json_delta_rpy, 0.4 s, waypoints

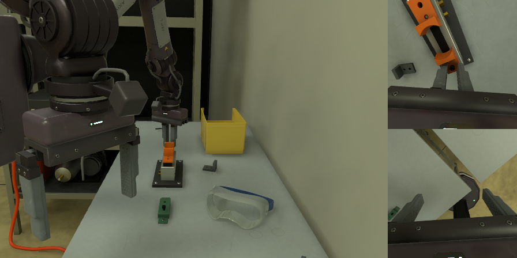R 441 48 254, 0 0 -100, 0 -100 0, 110. L 55 611 88, 0 -1 -100, -98 -17 0, 17. Base. Camera 751 -150 460, -59 75 -30, 78 62 2

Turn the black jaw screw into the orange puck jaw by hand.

{"right": {"position": {"x": 0.0, "y": -0.2, "z": 0.0}, "rotation": {"roll": 0.1, "pitch": -0.1, "yaw": 0.0}}, "left": {"position": {"x": -0.4, "y": -0.1, "z": 0.1}, "rotation": {"roll": 0.1, "pitch": -0.2, "yaw": 26.9}}, "base": {"forward": -0.2, "left": -0.1, "turn_left": 0.0}}
